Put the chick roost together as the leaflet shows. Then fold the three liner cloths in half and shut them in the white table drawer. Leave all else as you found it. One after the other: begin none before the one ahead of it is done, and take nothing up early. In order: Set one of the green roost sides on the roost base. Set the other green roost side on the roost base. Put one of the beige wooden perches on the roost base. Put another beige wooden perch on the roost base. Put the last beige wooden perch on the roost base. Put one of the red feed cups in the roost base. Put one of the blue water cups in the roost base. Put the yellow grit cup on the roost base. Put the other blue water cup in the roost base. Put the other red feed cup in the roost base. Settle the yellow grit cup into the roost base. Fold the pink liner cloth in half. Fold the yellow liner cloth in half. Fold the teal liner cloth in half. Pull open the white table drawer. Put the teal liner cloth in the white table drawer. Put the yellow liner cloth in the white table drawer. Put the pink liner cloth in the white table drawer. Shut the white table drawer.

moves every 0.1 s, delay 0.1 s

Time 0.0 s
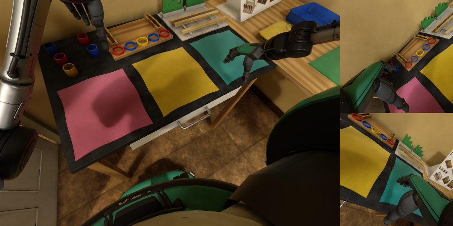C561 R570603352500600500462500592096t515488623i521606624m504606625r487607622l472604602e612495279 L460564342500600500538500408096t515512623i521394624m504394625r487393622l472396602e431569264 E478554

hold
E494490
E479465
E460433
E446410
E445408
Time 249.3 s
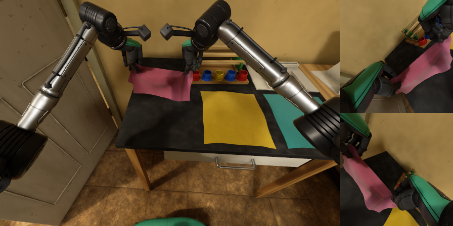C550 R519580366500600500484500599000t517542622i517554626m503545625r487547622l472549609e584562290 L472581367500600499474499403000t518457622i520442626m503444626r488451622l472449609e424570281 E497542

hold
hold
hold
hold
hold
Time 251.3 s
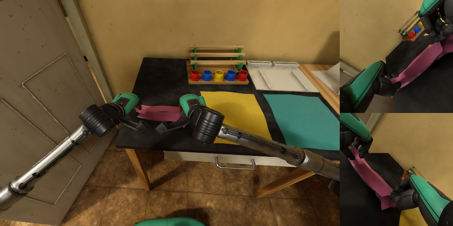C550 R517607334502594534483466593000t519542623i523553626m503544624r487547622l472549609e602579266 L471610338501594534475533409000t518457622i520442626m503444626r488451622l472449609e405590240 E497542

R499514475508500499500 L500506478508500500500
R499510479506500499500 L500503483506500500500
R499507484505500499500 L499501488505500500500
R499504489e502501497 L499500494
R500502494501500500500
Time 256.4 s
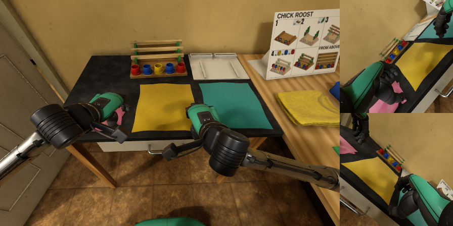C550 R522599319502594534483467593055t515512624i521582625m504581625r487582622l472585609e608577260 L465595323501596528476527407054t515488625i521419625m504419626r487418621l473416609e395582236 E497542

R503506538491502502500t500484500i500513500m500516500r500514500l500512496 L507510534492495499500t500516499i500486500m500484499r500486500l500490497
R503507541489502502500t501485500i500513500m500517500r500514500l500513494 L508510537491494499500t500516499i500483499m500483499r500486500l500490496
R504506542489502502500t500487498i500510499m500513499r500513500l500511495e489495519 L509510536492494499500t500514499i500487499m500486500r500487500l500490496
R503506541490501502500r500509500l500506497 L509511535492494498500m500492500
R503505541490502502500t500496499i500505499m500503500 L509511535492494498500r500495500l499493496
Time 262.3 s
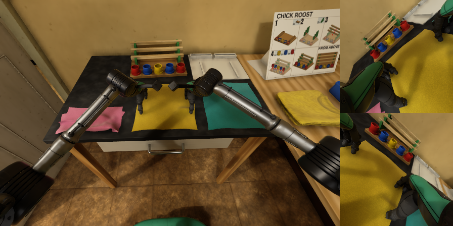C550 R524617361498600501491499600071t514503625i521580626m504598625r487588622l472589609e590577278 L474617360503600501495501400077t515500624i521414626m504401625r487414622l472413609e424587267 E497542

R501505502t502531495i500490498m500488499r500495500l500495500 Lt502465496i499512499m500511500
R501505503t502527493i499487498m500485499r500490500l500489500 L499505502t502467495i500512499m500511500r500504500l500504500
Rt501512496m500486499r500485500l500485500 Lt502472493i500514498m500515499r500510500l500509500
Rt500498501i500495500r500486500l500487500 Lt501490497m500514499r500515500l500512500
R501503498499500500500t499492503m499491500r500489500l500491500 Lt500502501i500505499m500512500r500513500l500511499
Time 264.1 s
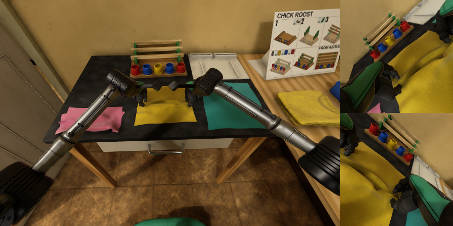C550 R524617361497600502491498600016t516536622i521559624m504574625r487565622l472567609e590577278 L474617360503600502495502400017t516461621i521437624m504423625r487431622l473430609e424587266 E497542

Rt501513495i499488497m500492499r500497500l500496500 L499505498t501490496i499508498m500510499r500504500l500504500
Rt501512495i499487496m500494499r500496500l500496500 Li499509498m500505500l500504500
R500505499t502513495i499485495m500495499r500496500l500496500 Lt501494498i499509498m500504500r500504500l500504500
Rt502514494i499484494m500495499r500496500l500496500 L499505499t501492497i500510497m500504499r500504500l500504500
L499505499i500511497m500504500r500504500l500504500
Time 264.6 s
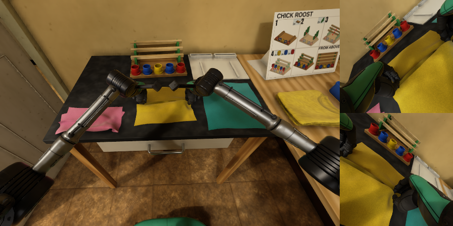C550 R524617361497600501491498600002t516544620i521559625m504562623r487560622l472561609e590577278 L474618360503600501495502400000t517450617i520442623m504435623r487436622l473434609e424587266 E497542

R500505499t502515493i499483494m500496499r500497500l500498500 Lt501491496m500504499r500503500l500503500
Rm500496499l501498500 Lt501490496i499512496m500503500r500503500l500502500
R500505499t502516493m500496499 Lm500503499l500502500
Ri499482493m500496499r500498500l500498500 Lt501489495i499513495r500502500l500502500
R499504499m500496499 Lt502489495i499514495m500502500r500502500l500502500
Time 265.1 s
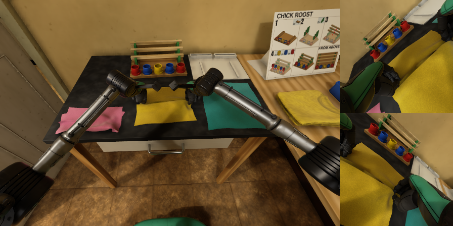C550 R524617362497600501491498600000t516544620i521558625m504559623r487556622l473557609e590577278 L474618360503600501495502400000t516448618i521442624m504440623r487441622l472439609e424587266 E497542

Rt502517492 Lt502490495l500502500
R500500501500500500500i497482493m500495498r500499500l500499500 L500501501500500500500t499513506i500500501m500498503r500504500l500503500
Lt500511506i501502501m500500502r500506500l500505500
Rt503518492r500499500l500499500 Lt500508506i501503501m500502502r500506500l500505500
Ri499481493m501496499r500498500l500499500 Lt500501502i500504500m500503501r500506500l500506500
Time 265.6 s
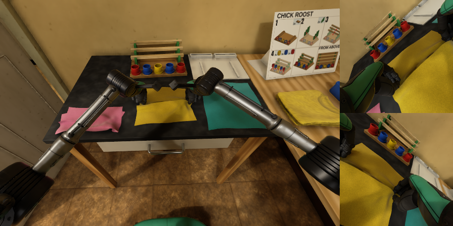C550 R524617361497600502491498600000t515544620i521557626m504558623r487554622l472556609e590577278 L474617360503600502495502400000t515455622i521443625m504441624r487446622l472443609e424587266 E497542

Lt500497501i500505500m500504501r500505500l500506500
Rt504519491m500495498l500499500 L499501499t500500501i500502500m500502500r500497500l500501500
Rt503520491i498481492m500495498r500499500l501498500 L499493499499502501500t500512500i500491501m500496500r500487499l500490500
Rm500495498 L499483498499505503500t500522499i500488500m500488499r500483500l500484500
Rt503520491 L500482499t501523498i500485500m500488499r501483500l500482500
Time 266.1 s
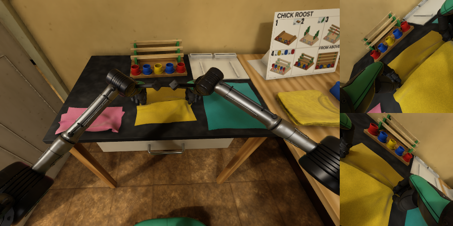C550 R525617361497600502491498600000t515544621i524555626m504557624r487552622l472554609e590577277 L474616360503600501494501400000t515459625i521445626m504443626r487447622l472447609e424587266 E497542

Ri493484493m500494498r500499500l500499500 L500490500500502502500t500519499i500484499m500488500r501485500l501485500
Rt504519491 L500498500t500512499i500485499m500486500l500486500
Lt500506500r500489500l501489500
R500501500i496483493r500499499l500499500 Ll500492499
Rm501492497 Li500499500
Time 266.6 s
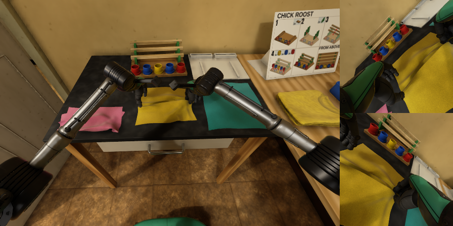C550 R524617361497600501491498600000t512546621i523553626m503558624r487550622l473552609e590577277 L474612360499600501490501400049t515486624i521421625m504422625r488424622l472421610e424585268 E497542

Rt507520491i498482492r500499500
Ri502481492l500499500
Rr500499500
Rm501490496
Rt508521490r500499500
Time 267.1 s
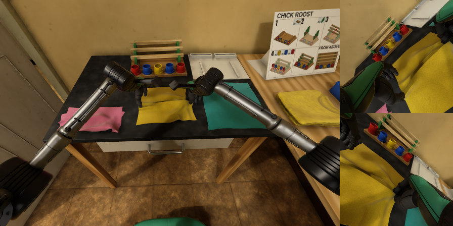C550 R525617362497600501491498600000t510546621i522551626m504559625r487549622l472551609e590577278 L474612360499600501490501400051t515486624i521420625m504420625r488419622l472417609e424585268 E497542

hold
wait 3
L501501500t500504500i500496500m500496500r500496500l501498501
L503503499500501499500t500507500i500493500m500493500r500493500l500493500
L504506498500502499500
L503508499
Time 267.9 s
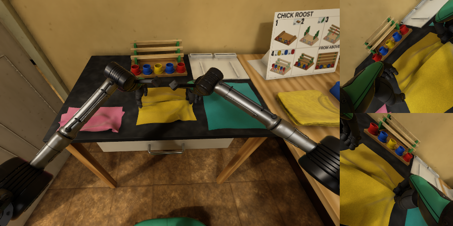C550 R525617362497600501491498600000t510546621i522551626m504559626r487548622l472551609e590577278 L474612360500600501490501401058t515490624i521417625m504416625r488416622l473414609e424585268 E497542

L502510500
L501510500
L501510500
L500510501
L500509501
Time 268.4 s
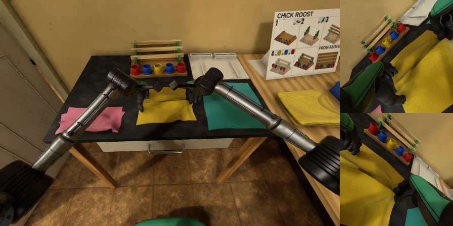C550 R525617362497600501491498600000t510546621i522551626m504559626r487548622l472551609e590577278 L475617360500600501489501401065t515493624i521413625m504413625r488413622l472410609e424587266 E497542

L500509500
L500507500
Rl500499500 L499506499t501499501m500499501
L499505499t501498501
L500504499
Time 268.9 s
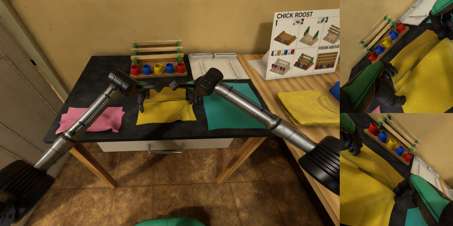C550 R524617362497600502491498600000t510546621i522551626m504559626r487548622l472550609e590577278 L475617360500600501489501401066t515495624i521413625m504414625r488413622l472410609e425587267 E497542

hold
L500504500
Lm500499500
hold
Lm500498500
Lt501496500i500504500m500504500r500504500l500505500
Lt500491500i500510500m500510500r500509500l500511500
Lt500488500i500512500m500512500r500512500l500513500
L500503500t501500500i500512500m500512500r500512500l500511500
Li500505500m500511500r500505500
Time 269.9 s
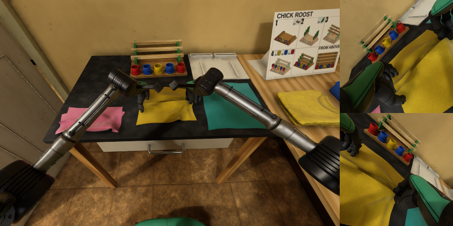C550 R524617362497600502491498600000t510546621i522551626m504559626r487548622l472550609e590577278 L475617360500600501489501401057t514493624i521422625m504419625r488421622l472421609e425587267 E497542

Lt501501500i500504500m500505500r500505500
Lt501497500i500501500m500501500r500504500l500503500
Lt501484500i500507499m500503499r500505500l500503500
Lt502472497i499512497m500507498
Lt503466494i499515496m500510497r500503500l500502500
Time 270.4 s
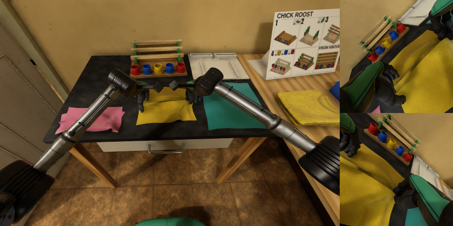C550 R524617362497600501491498600000t510546621i522551626m504559626r487548622l472550609e590577278 L475617360500600501489501401050t515493624i521430625m504425626r488431622l472429609e425587267 E497542

Lt503467493i499513497m500510498r500505500l500505500
Lt502480494i500511498m500510499r500509500l500509500
Lt500496499i500506499r500509500l501509500
Lt499496499i500508499m500506500r500508500l501508500
L499503499t500488496i500512497m501506499r500506500l500506500
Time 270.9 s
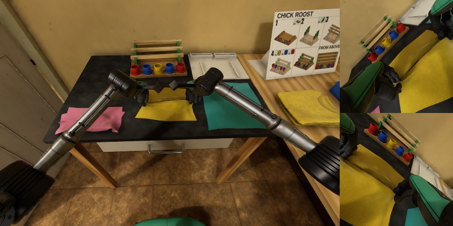C550 R524617361497600501491498600000t510546621i522551626m504559626r487548622l472550609e590577278 L475618360500600501489501401005t518463620i520444623m504441623r488440622l472438609e425587267 E497542

Lt500485495i500513496m501506499r500505500l500505500
Lt500483494i499514495m500507499r500505500l500505500
Lt500482493i498515495m500506499r500504500l500504500
Lt500482493i498517495m500506499r500504499l500504500
Lt500481492i500518494m500506498r500504499l500504500
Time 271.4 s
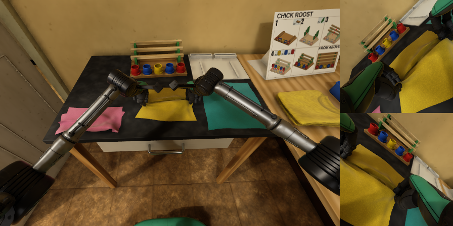C550 R524617362497600501491498600000t510546621i522551626m504559626r487548622l472550609e590577278 L475617360501600502489502401001t518462621i520446624m504447623r488449622l472447609e424587267 E497542

Lt502480491i501519493m500506498
L499506498t502478491i501520492m500506498r500502500
L500505498i497519492
Lt500478491i496519492m501505499
Lt501477490i497520491
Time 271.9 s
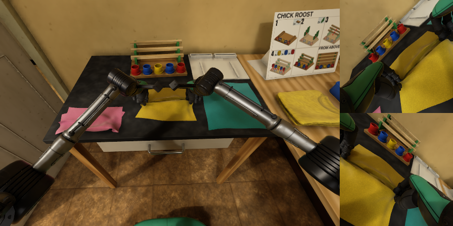C550 R524617362497600501491498600000t510546621i522551626m504559626r487548622l472550609e590577278 L475617361501600502489502401000t517462622i522448626m504453622r488453621l472451609e425587267 E497542

L500505497i497521491m501505498
L500505497t501476490m500506498
hold
Lt501474489
Lm501506497
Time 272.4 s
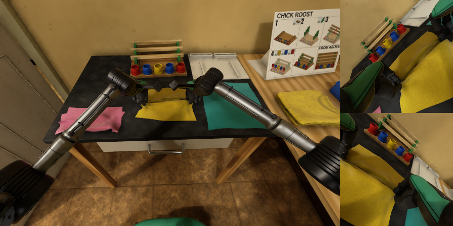C550 R524617362497600501491498600000t510546621i522551626m504559626r487548622l472550609e590577278 L475616360501600502489502401000t517462623i521449626m504454624r488453621l472451609e424587267 E497542

hold
R500500500 L499505498t502474488
R500497500 L499503498
R500493500 L499499498
R500489500 L499496499
R500488500 L499492499
R500488500 L500489499
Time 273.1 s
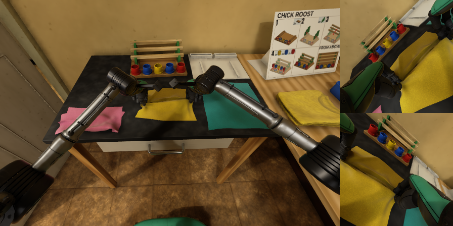C550 R525615361497600501491498600000t510546621i522551626m504559626r487548622l472550609e590577278 L475616360500600501489501401000t517462623i521449626m504454624r488453621l472451609e424586267 E497542

R500488500 L500487499
R501486500 L500486500
R501486500 L499487500
R500491500 L499492500
hold
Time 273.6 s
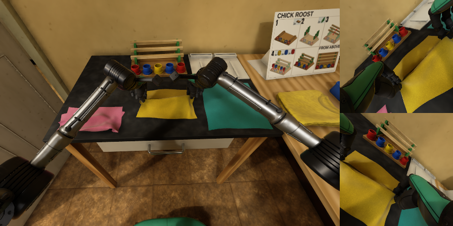C550 R525608361497600502491498600000t510546621i522551626m504559626r487548622l472550609e591575279 L475610360500600501489501401000t517462623i521449626m504454624r488453621l472451609e424585268 E497542

hold
hold
R499494501 L500492502
R499488503 L500484503
R499481504 L500477504
R500478504 L500477504
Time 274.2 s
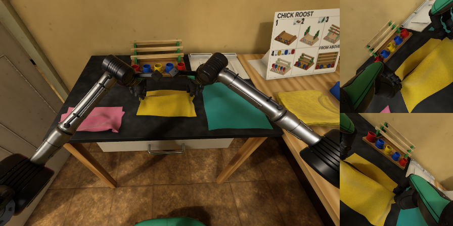C550 R524605362497600501491498600000t510546621i522551626m504559626r487548622l472550609e590574280 L475606360500600501489501401000t517462623i521449626m504454624r488453621l472451609e424584270 E497542

R499474506 L500475506
R499474508 L500475507
R499474510 L499475509
R500475510 L499476511
R499477511 L500477512
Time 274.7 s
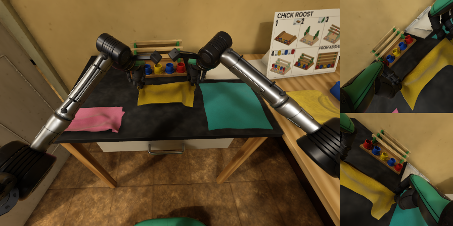C550 R524593366497600501491498600000t510546621i522551626m504559626r487548622l472550609e588570285 L475593364500600501489501401000t517462623i521449626m504454624r488453621l472451609e426579275 E497542

R499479512 L500478512
R499483512 L500482511
R500487510 L500486510
R500493505 L499492506
R500496502
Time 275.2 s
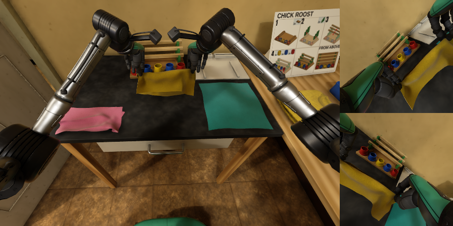C550 R524583371497600501491499600000t510546621i522551626m504559626r487548622l472550609e584565289 L475583370500600501488501401000t517462623i521449626m504454624r488453621l472451609e429572281 E497542

L500499500
hold
R500500499
hold
hold
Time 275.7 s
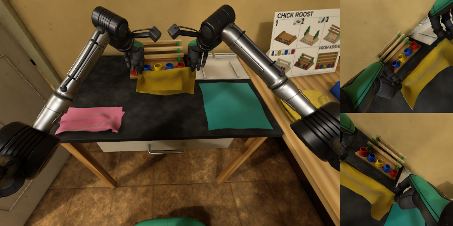C550 R524582372497600501491498600000t510546621i522551626m504559626r487548622l472550609e583564290 L475583370500600501489501401000t517462623i521449626m504454624r488453621l472451609e430572282 E497542

hold
R500505498e504499499 L500508499
R500511496 L499516498
R501517492503500500500 L500523493503500500500
R501520487506500500500 L500525488506500500500
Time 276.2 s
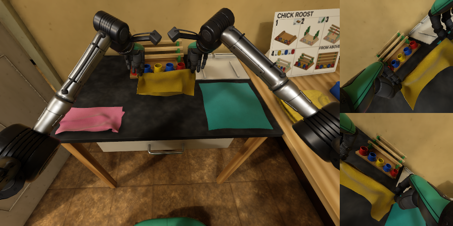C550 R524585371497600501491498600000t510546621i522551626m504559626r487548622l472550609e585564289 L475586370500600501489501401000t517462623i521449626m504454624r488453621l472451609e429573280 E497542

R502522480508500500500 L501526480508500500500
R502521475509500501500 L501525475509500500500
R502520471510500501500 L501523470510500501500e479521468
R502519469510500501500 L501521468510500501500
R502519468509500500500 L501519467509500501500
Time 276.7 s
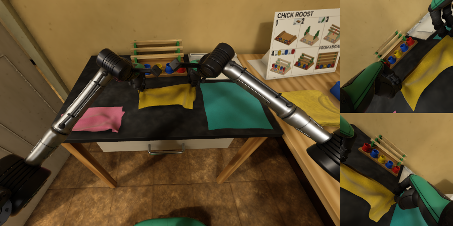C550 R524595361497599516491484598000t510546621i522551626m504559626r487548622l472550609e594573278 L475598360500599515489515402000t517462623i521449626m504454624r488453621l472451609e422585267 E497542

R502519468509500500500 L501518468509500500500
R501519469509500500500 L502517469509500500500
R501520471509500501500 L502517470509500500500
R501520473509500501500 L501516473509500501500
R501520475509500500500e511505477 L501515476509500501500
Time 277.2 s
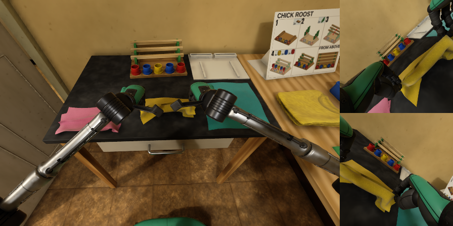C550 R525605346496595532491468594000t510546621i522551626m504559626r487548622l472550609e603579264 L476607345499595532489532406000t517462623i521449626m504454624r488453621l472451609e414592249 E497542

R500518479509500500500e508504481 L501513479509500501500
R500515484508500500500 L501510483508500500500
R500511489505500500500 L501508489505500500500
R500505493503500500500 L501504494503500500500
R500502497 L500502498
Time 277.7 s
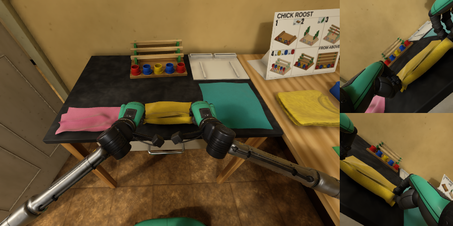C550 R525613337495589545492454589000t510546621i522551626m504559626r487548622l472550609e607581255 L476613336498589545488545411000t517462623i521449626m504454624r488453621l472451609e410595236 E497542

R500501499
hold
L500500500
R500499501 L500499501
R500493504497498498500 L500493505496500501500
R499486509493497496500 L499486509492500501500
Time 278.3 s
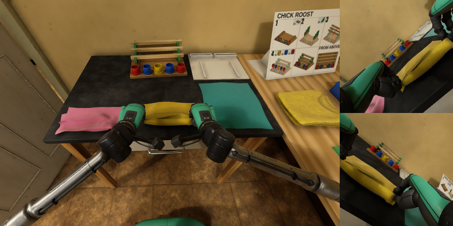C550 R525614336495589546492454588000t510546621i522551626m504559626r487548622l472550609e607581254 L476614335498589546488546412000t517462623i521449626m504454624r488453621l472451609e410595235 E497542

R499479514489498497500 L499480513489500500500
R499476516487499499500 L498478516487500500500
R499474518486500499500 L499475519486500499500
R499474520485500499500 L499476520485500499500
R499475520485500499500 L499478520485500499500
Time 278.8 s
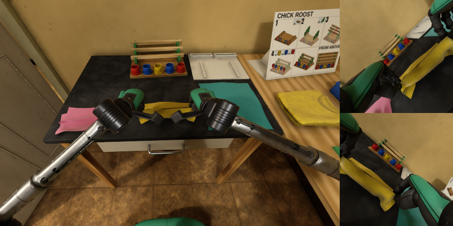C550 R525604342498596529487471595000t510546621i522551626m504559626r487548622l472550609e604578264 L476605341498596529488528405000t517462623i521449626m504454624r488453621l472451609e414592249 E497542

R499477520485500499500 L499480520485500500500
R499479519485500499500 L499483520485500500500
R500482518486500500500 L499485519486500499500
R500487517487500500500 L499490516487500499500
R500492514488500500500 L500494513489500499500
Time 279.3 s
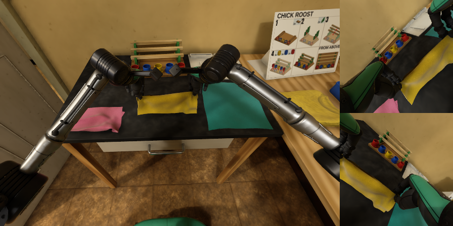C550 R525593351500600503487497599000t510546621i522551626m504559626r487548622l472550609e595572278 L475595351499600502488502401000t517462623i521449626m504454624r488453621l472451609e422585267 E497542

R499496508 L500497508493500500500
R500498503498500500500
hold
hold
hold
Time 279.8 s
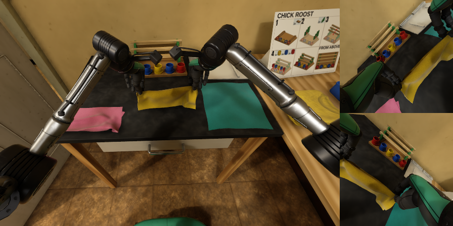C550 R525591355500600491487509599000t510546621i522551626m504559626r487548622l472550609e590569283 L475594354500600491488491401000t517462623i521449626m504454624r488453621l472451609e426581273 E497542

hold
hold
hold
hold
hold
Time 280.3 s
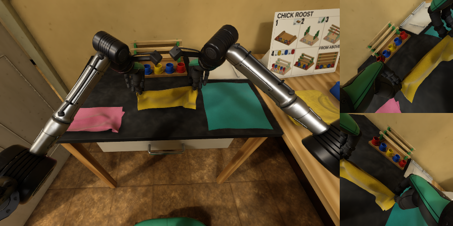C550 R525591355500600492487508599000t510546621i522551626m504559626r487548622l472550609e590569283 L475594354500600491488491401000t517462623i521449626m504454624r488453621l472451609e426581273 E497542

hold
hold
hold
hold
hold
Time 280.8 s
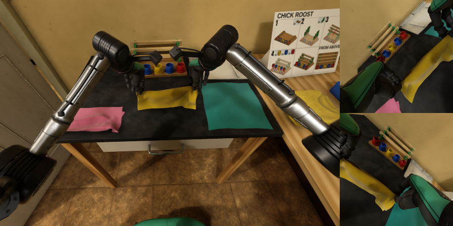C550 R525591355500600492487508599000t510546621i522551626m504559626r487548622l472550609e590569283 L475594354500600491488491401000t517462623i521449626m504454624r488453621l472451609e426581273 E497542

hold
hold
hold
hold
hold
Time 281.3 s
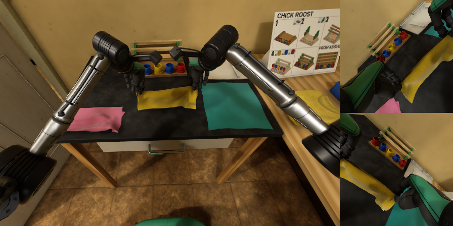C550 R525591355500600492487508599000t510546621i522551626m504559626r487548622l472550609e590569283 L475594354500600491488491401000t517462623i521449626m504454624r488453621l472451609e426581273 E497542

hold
R500506498498500499500e501498501 L500505497498500499500
R500513496496500499500 L500510495496500499500
R501517494495500499500 L500514493495500500500e497502497
R501517492495500499500 L501514492496500500500
R501517492496500500500 L500515492496499500500
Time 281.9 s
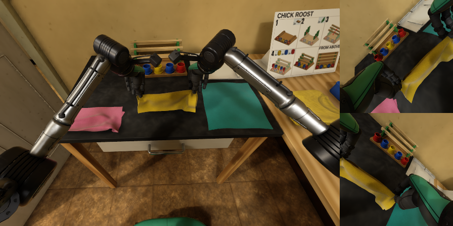C550 R525595353501599487487513598000t510546621i522551626m504559626r487548622l472550609e590570283 L475597352501599487488487402000t517462623i521449626m504454624r488453621l472451609e426582272 E497542

R500517494498500500500 L500515494
R500518498 L500515498499500500500
R500518501501500500500 L500515501501500500500
R500516503503500500500 L500514503503500500500
R500515503505500500500 L500512502504500500500
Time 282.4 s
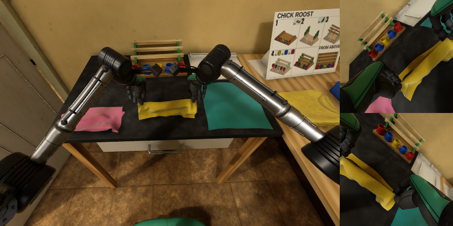C550 R525605351501599484487516598000t510546621i522551626m504559626r487548622l472550609e591573281 L476605350501599484489484402000t517462623i521449626m504454624r488453621l472451609e425584270 E497542

R500509502 L500507501
L500501501502500500500
hold
L500500500
R500500499501500500500 L500500498
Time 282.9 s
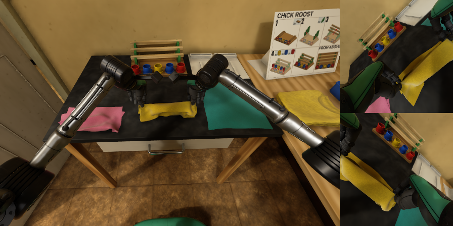C550 R525609352501599488487512598000t510546621i522551626m504559626r487548622l472550609e591574279 L476608351501599488489488401000t517462623i521449626m504454624r488453621l472451609e425585268 E497542

R500501494504500501500 L500501494504500500500
R501502488507500501500 L500502489508500501500
R501504481511500501500 L500504483511500501500
R500506477514500501500 L500506478513500501500
R501508474515500501500 L501508474515500501500
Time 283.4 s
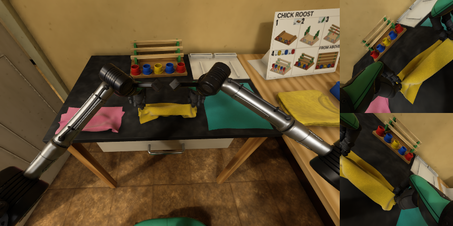C550 R525610348500600498487502599000t510546621i522551626m504559626r487548622l472550609e596576274 L476609347500600498489498401000t517462623i521449626m504454624r488453621l472451609e421588262 E497542

R501507474516500501500 L501507473516500501500
R501506474516500501500 L501506474516500500500
R501505475515500501500e515502476 L501505476515500500500
R501504480512500500500e512500481 L501504480513500501500
R501503484510500500500e508501485 L501503484510500501500
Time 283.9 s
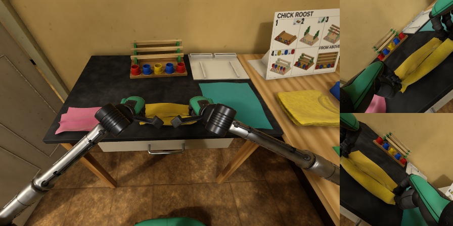C550 R525613337498597526487474596000t510546621i522551626m504559626r487548622l472550609e605579260 L476613336499597525489525404000t517462623i521449626m504454624r488453621l472451609e412594244 E497542

R500502491 L501502491
L500501497502500500500
R500500501500500500500
hold
hold
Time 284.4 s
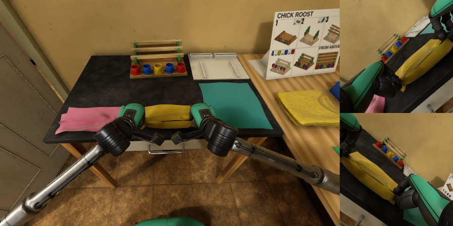C550 R526614333498594534487466593000t510546621i522551626m504559626r487548622l472550609e608580256 L476613331498594534489534407000t517462623i521449626m504454624r488453621l472451609e410595238 E497542

R500498499 L500499500
R500495499t507515493i498488495m500493497r500503501l499504501 L500496499499501500500t501480491i499515493m501502498r499496501l499497501
R501490498t506495500i499505500m500505499r499514502l497514502 L500492498t499498499i501495501m500486502r499486502l497487502
R501487497499500500500t505474503i500525501m500517500r500526502l499527501 L499488496t498519501i500477500m500473503r499476501l499474501
R502485496497500500500t506468504i500528500m501516500r500526500l501527499 L499485496498500500500t498526501i499474499m500473501r500475500l501474499
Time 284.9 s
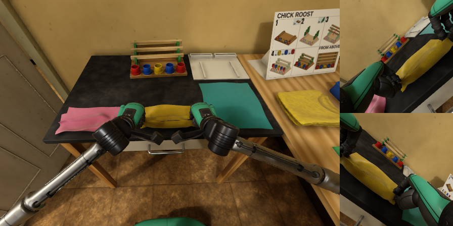C550 R526612332498594534487466593000t509545621i521552626m503560625r487553623l471555610e608579256 L476612331499594533488533406000t517461623i522447626m504451624r487448622l471446610e410594238 E497542

R502483498495500499500t503472502i500525499m501515500r501515498 L498483498494500500500t499525501i499477498r501484499
R501481502492500499500t500487500i500511498r501507498l502508499 L498481502491500500500t500512500i500489499m500489499r501491499l502491499
R500480510489500500500t500496500i500503500m500504500r500505499 L497480509490500500500r501494499l501495499
R500481517488500500500i500499500 L496481517489500499500t500500501
R500484525488500499500 L496485525488500499500t500499500
